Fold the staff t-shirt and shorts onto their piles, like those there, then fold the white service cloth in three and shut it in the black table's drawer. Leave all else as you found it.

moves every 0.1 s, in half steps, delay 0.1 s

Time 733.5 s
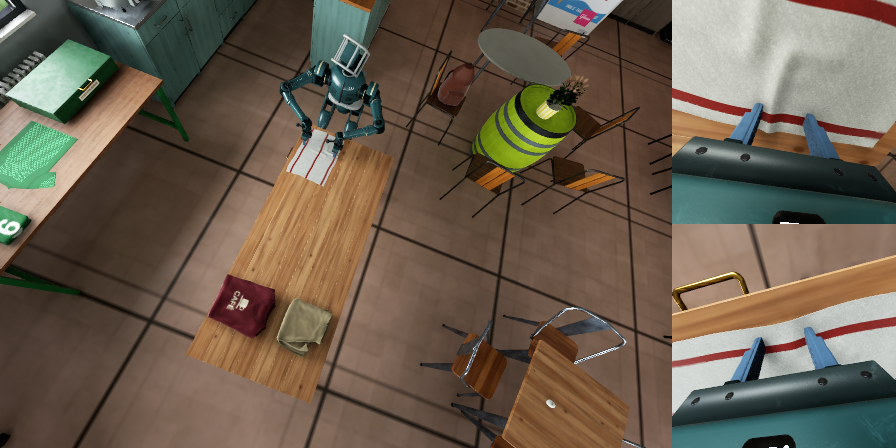C568 R511986607501600501537499593055e469912667 L573985585500600500535500594058e643907597

R500506500500500500495 L501508498500500500493
hold
R498508499
hold
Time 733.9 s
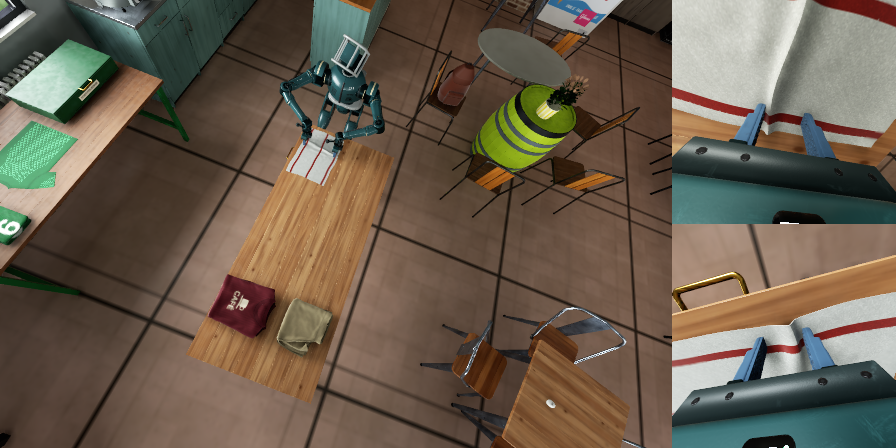C568 R511986607501600501537499593051e469912667 L573985585500600500535500594051e643907597

R500508500500500500494 L500506500500500500494
hold
L501508498
hold
R499508502500500500493 L501508498500500500493
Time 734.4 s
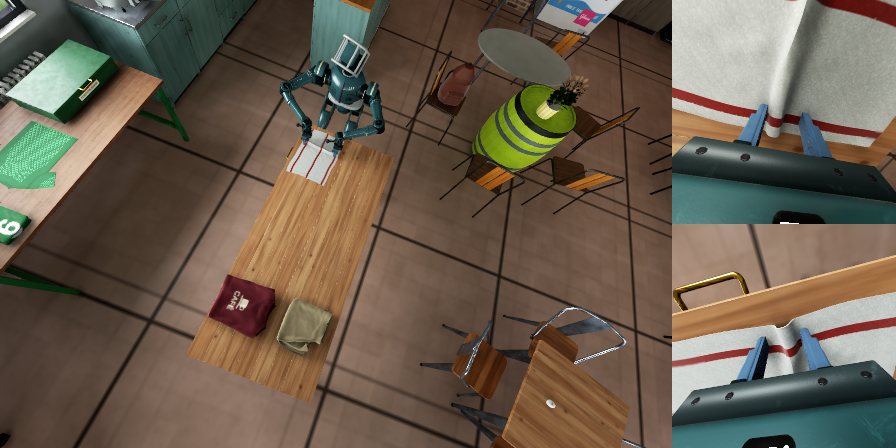C568 R511986607501600500537499593045e469912667 L573985585500600500535500594045e643907597

hold
hold
R498508499
R498508499500500500494 L502508501500500500493
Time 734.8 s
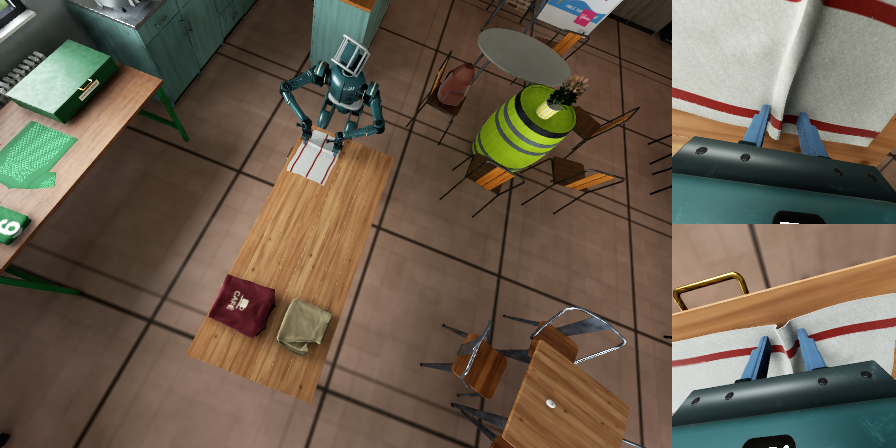C568 R511986607501600500537499593038e469912667 L573985585500600500535500594039e643907597

hold
R500508500500500500497 L501508498
hold
R499508502501500498496 L501508498500500500494
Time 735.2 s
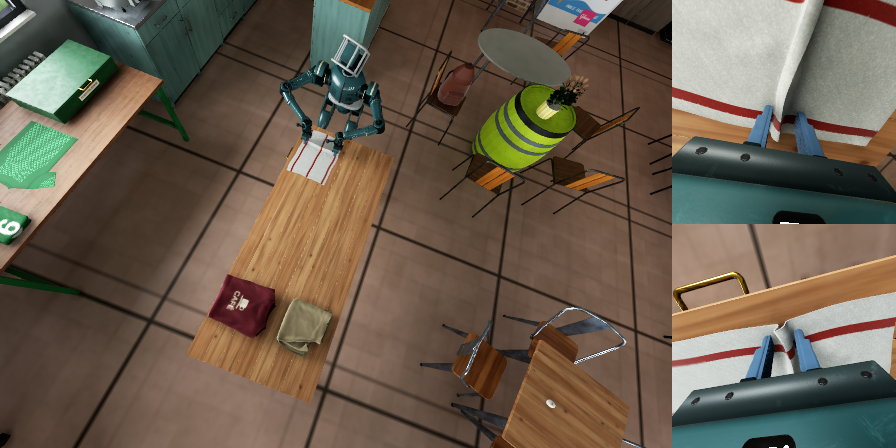C568 R511986607501600500537499593030e469912667 L573985585500600500535500594032e643907597

hold
R500508500500500500497 L501508498500500500497
hold
R500510500500500500496 L501510498500500500496
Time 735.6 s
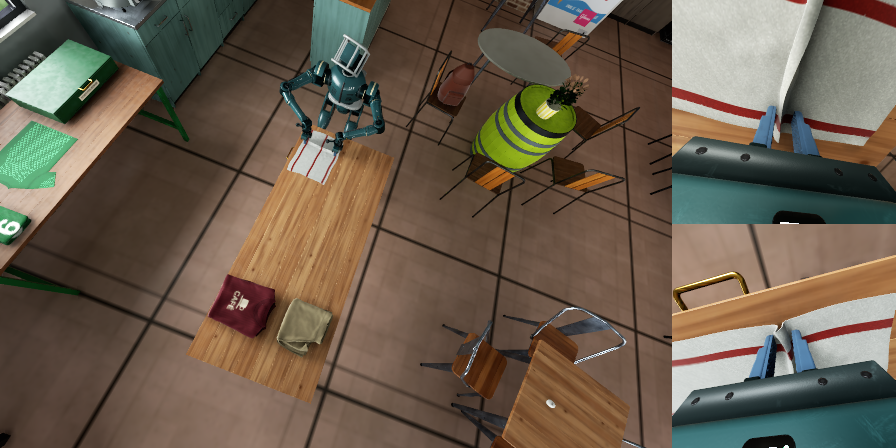C568 R511986607501600500537499593023e469913667 L573985585500600500535500594023e643907597

hold
R499508502500500500497 L501508498500500500497
hold
R498508499501500498496 L500508500500500500496
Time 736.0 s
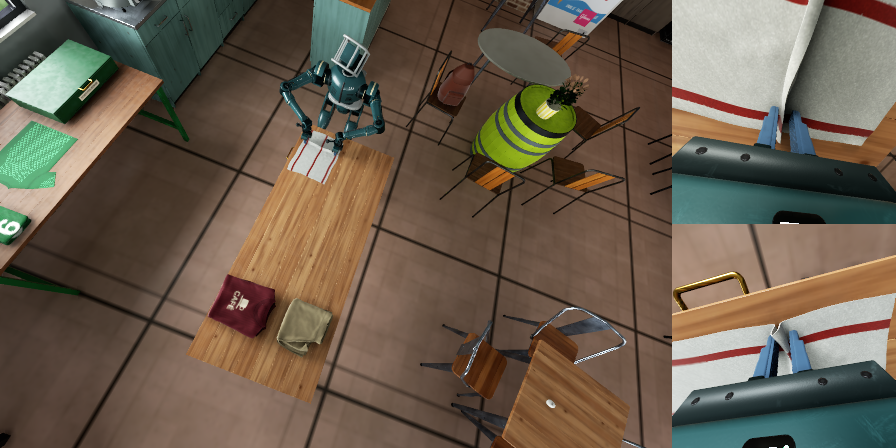C568 R511986607501600500537500593017e469912667 L573985585500600500535500594017e643907597

hold
R500508500502500501495 L501508498500500500495
hold
R499508502
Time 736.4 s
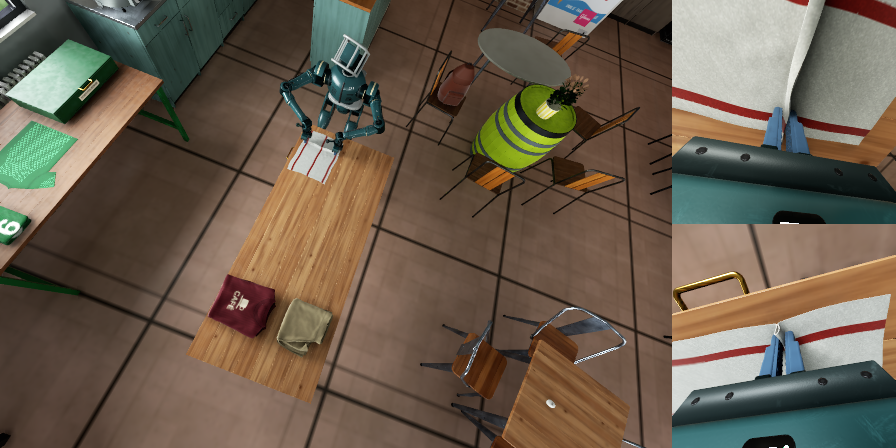C568 R511986607501600501537499593006e469913667 L573985585500600500535500594007e643907597

hold
R499510502500500500495 L502508501500500500495
hold
R499508502 L502510501
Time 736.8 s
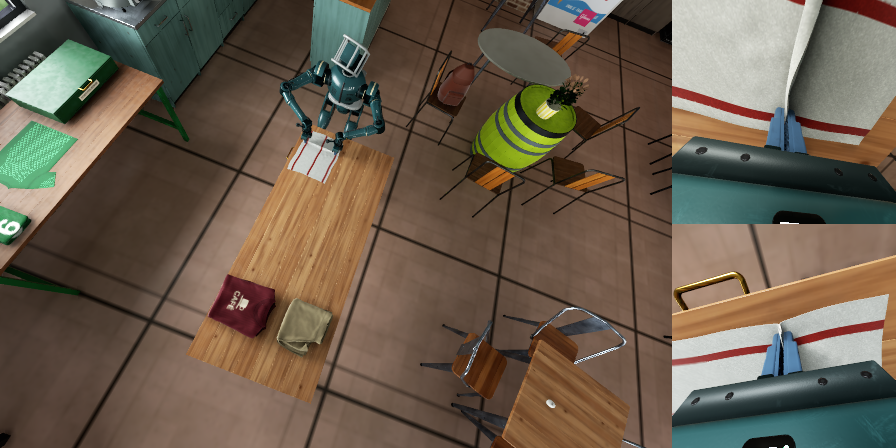C568 R511986607501600500537500593002e469912667 L573985585500600499535501594002e643907597

hold
L502508501
hold
hold
R499510502
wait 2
R498496499 L500496496
R496480495 L498482492501500498500
R494460487501500498500 L495462485
R492446483 L494446480
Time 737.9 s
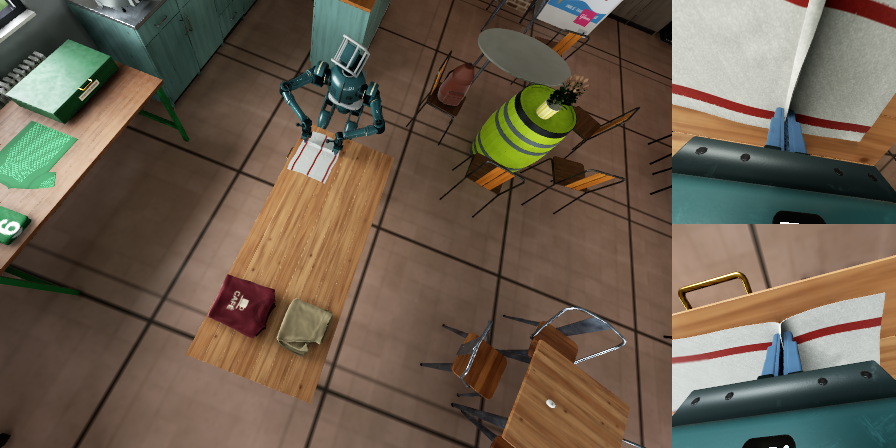C568 R510983606501600501537499593002e469912667 L572983583500600500535500594002e643906597

R491444477 L492442476
R488444474 L489444472
R487444473499498502500 L488446471498500499500
R486444470496498502500 L487446468497500501500e486472503
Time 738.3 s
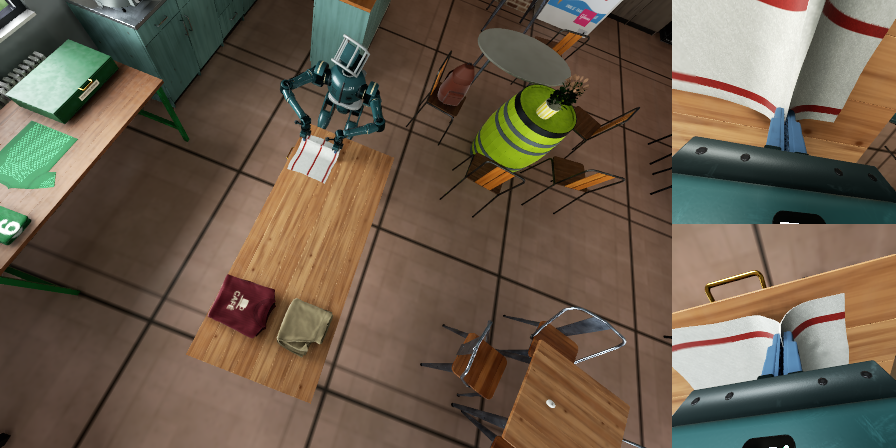C568 R508971601502600501536499593002e470907666 L570970578500600500535500594002e642902598

R485448467 L488448466496500502500
R485450464497500501500 L486450465
R484454462496500502500 L486454463496500500500
R484458459495500504500 L484458459494500501500
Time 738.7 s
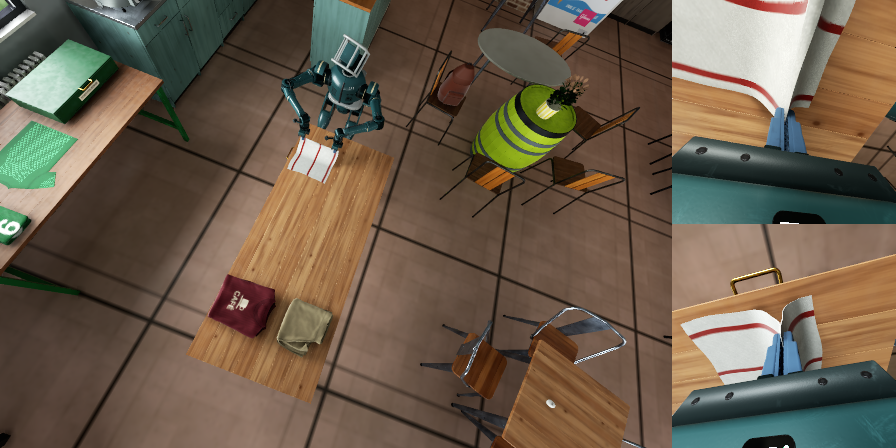C568 R505959593501600498536501593002e472902664 L567959571499600498535502594002e639897598

R481462455493500503500 L482460453493500503500
R481464452493500503500 L481464452493500503500
R483474460 L484472459494500501500
R488482471496500502500 L489482469496500500500
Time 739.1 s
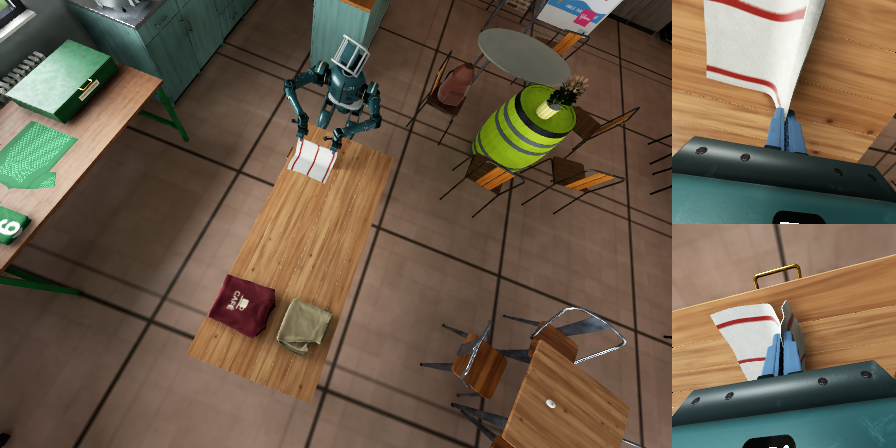C568 R501951584499600495536505593002e477899659 L563951561498600494535507593002e633895599

R494490484 L494492484
hold
L500500500
hold
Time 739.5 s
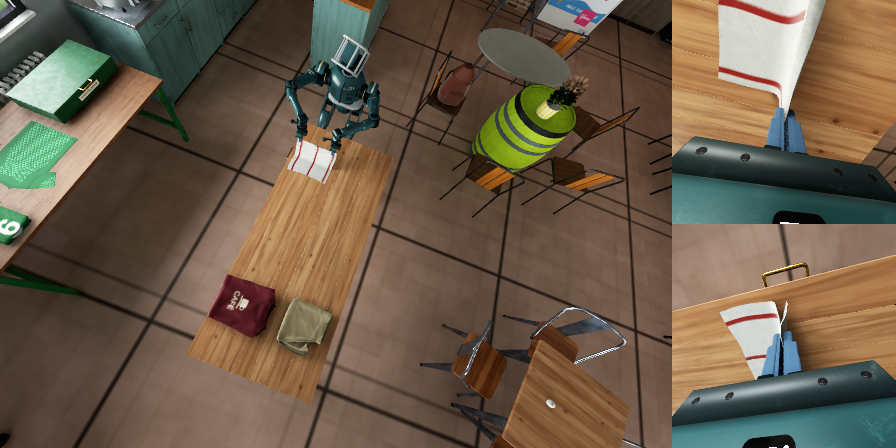C568 R500949581499600493536507593002e480898658 L562949558498600492535508593002e629894599

hold
hold
hold
hold
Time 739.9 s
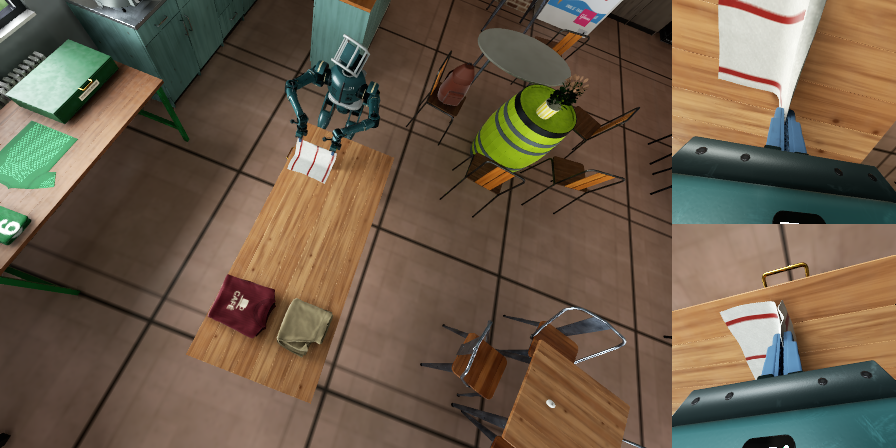C568 R500949581499600493536507593002e479898658 L562949558498600492535508593002e629894599

hold
hold
hold
hold
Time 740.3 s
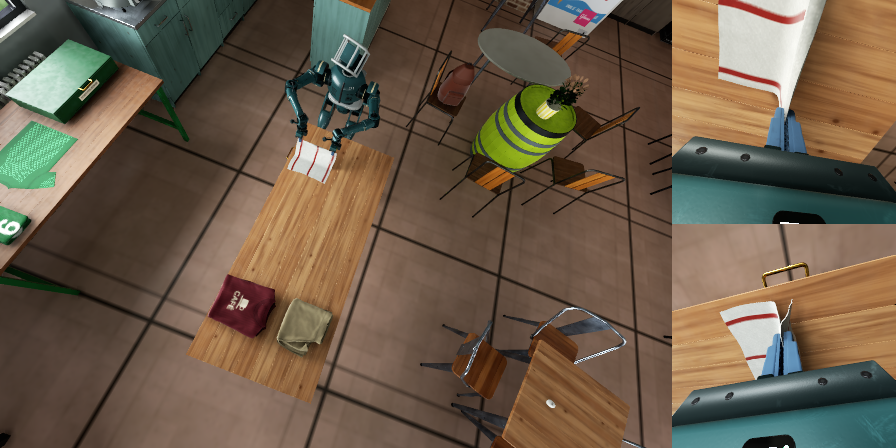C568 R500949581499600493536507593002e479898658 L562949558498600492535508593002e629894599

hold
hold
hold
hold
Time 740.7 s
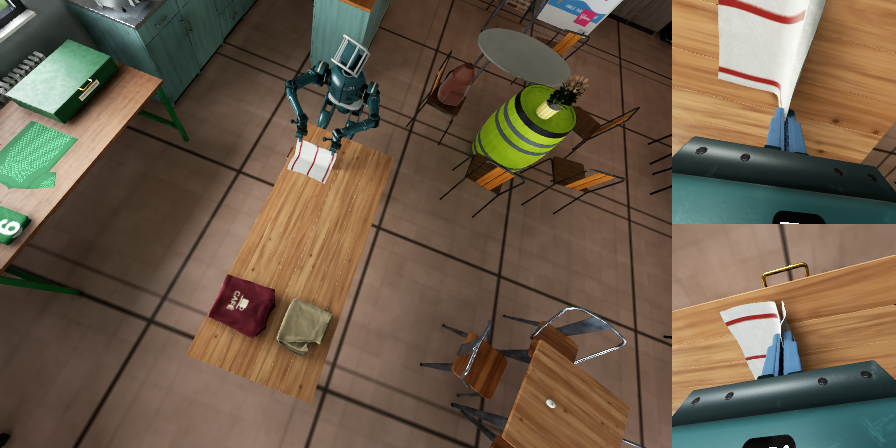C568 R500949581499600493536507593002e479898658 L562949558498600493535508593002e629894599

hold
hold
hold
hold
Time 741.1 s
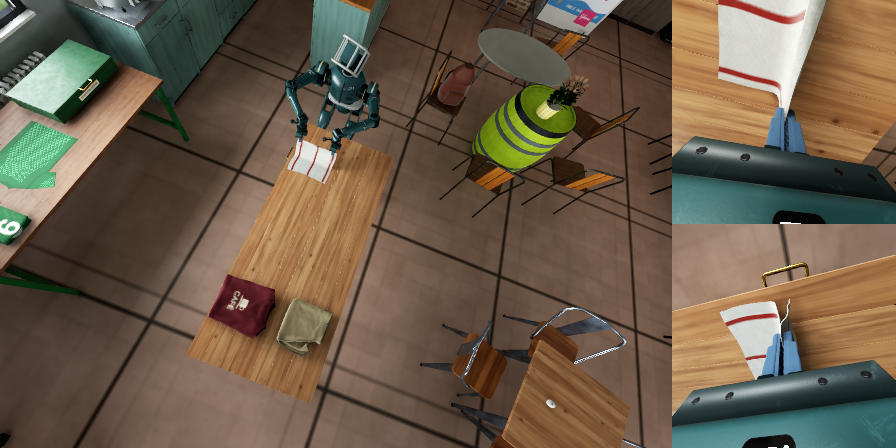C568 R500949581499600493536507593002e479898658 L562949558498600493535508593002e629894599

hold
hold
hold
hold
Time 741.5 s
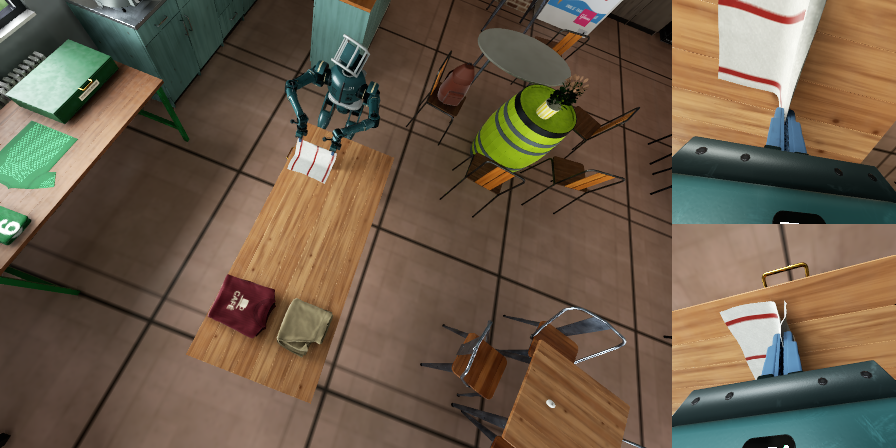C568 R500949581499600493536507593002e479898658 L562949558498600493535508593002e629894599

hold
hold
hold
hold
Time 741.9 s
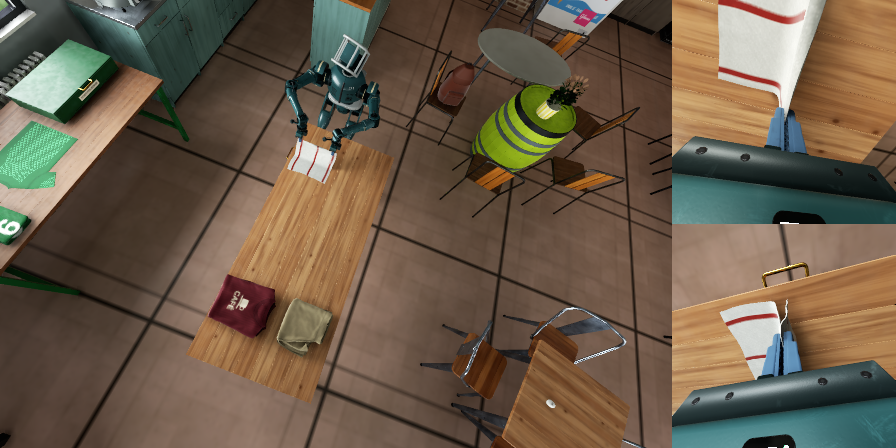C568 R500949581499600493536507593002e479898658 L562949558498600493535508593002e629894599

hold
hold
hold
hold
hold
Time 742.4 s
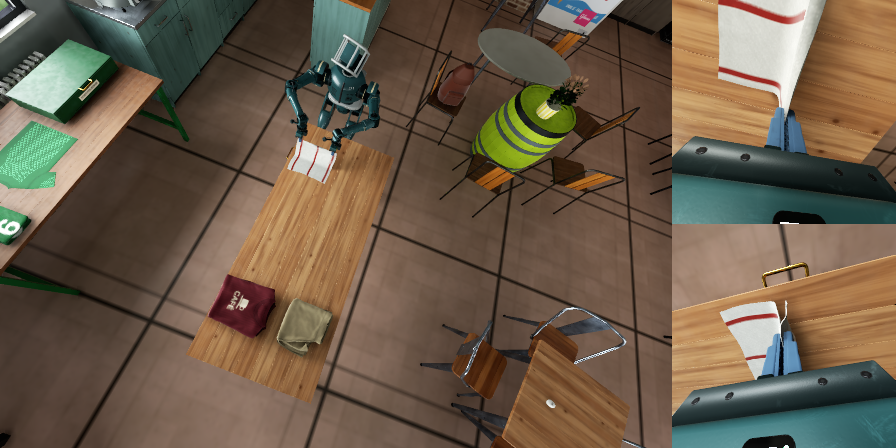C568 R500949581499600493536507593002e479898658 L562949558498600493535508593002e629894599

hold
R501502503494500501500 L501502506495500504500
R502506508492502502500 L503506514491500506500e526486500
R506516516488502504500 L507514519487498506500e538492500
R509526520485500505500 L508524521485498505500e538498500
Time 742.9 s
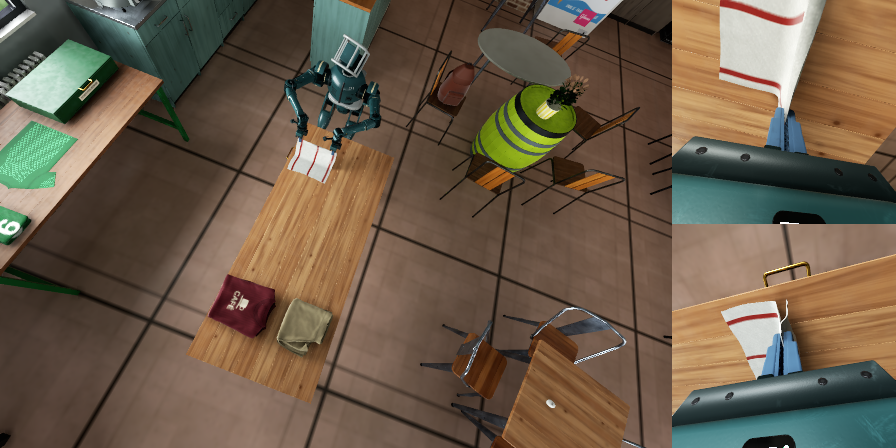C568 R500950582498599490536510593002e477898659 L562950559496599489535512593002e632893599

R511530524485500505500 L508532524487500506500
R512530526488500504500 L510530525487500506500
R512528526488500504500e478504524 L512528526488500504500
R512530526488500504500e481502523 L512528526490500505500
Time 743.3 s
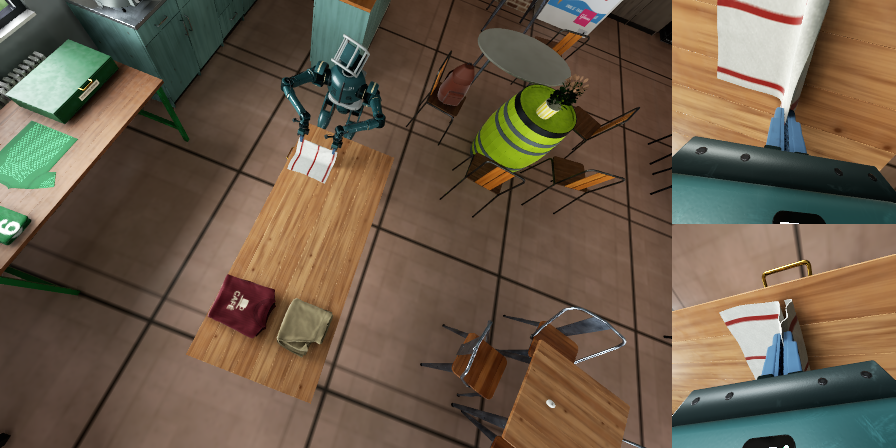C568 R502956587494598480536521591002e471900665 L564955564492597478533523591002e640893599

R512528526488500504500 L510528525490500505500
R509528527488500504500 L510528525488500504500
R509526527488500504500 L510526525488500504500
R512528526490500505500 L509528527488500504500
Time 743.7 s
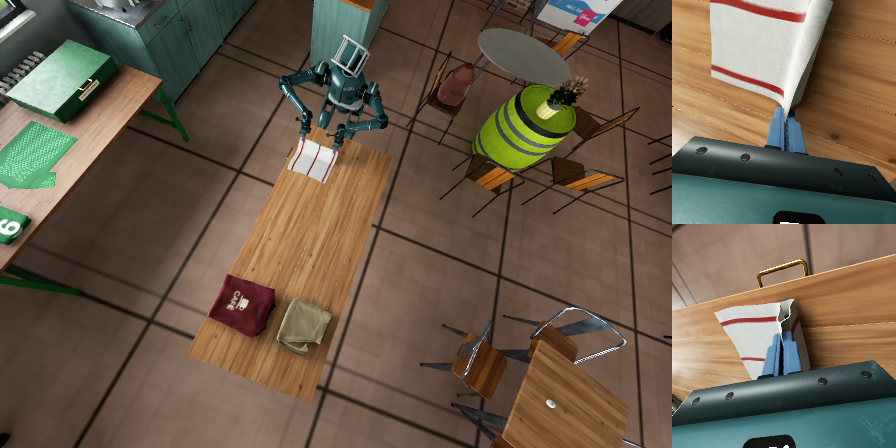C568 R505962592491595471535531588002e467901670 L567962570488595470532532589002e646894599

R512528526490500505500 L510528525488500504500
R510528525488500504500 L512528526488500504500
R510528525489500502500 L511528528490500505500
R512528526491500504500 L512528526491500504500
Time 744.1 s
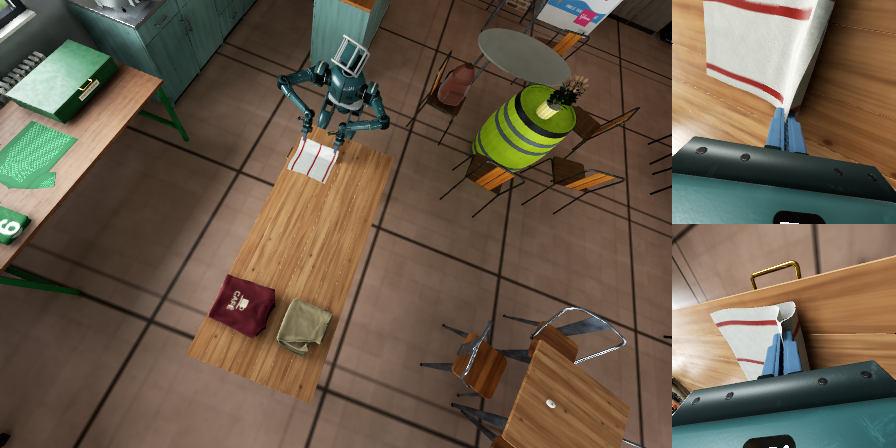C568 R507968598487592462534540585002e465904674 L569968576485591461531541586002e649896599

R512530526491500504500 L510528525491500504500
R510528525490500505500 L510530525491500504500e498510499
R510528525490500505500 L509528527489500502500
R511526528491500504500 L511524528489500502500
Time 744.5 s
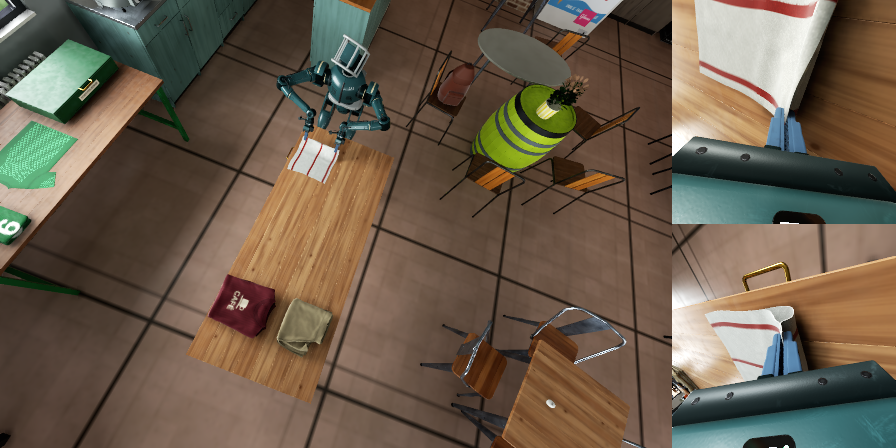C568 R510974604485588456533547582002e463907676 L571974582483588455530548582002e651899599

R512524529492500502500 L512524529491500504500
R511522531493500503500 L512524529493500503500
R513522532495500504500 L511522531494500501500
R513518532496500502500 L513520532
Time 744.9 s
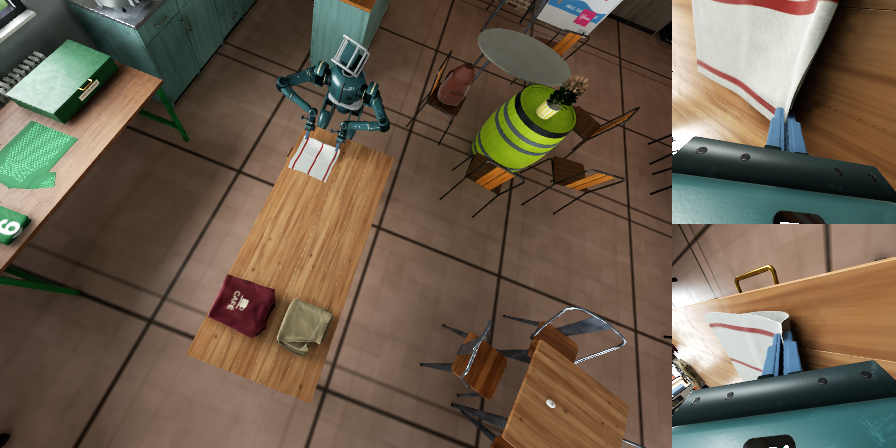C568 R512979610483585450531553579002e462912677 L574979588481584449528555579002e651903599

R513514527 L511514528
R509510520 L509510520499500502500
R505506510e497498501 L505506510
Re498492499 L502502504
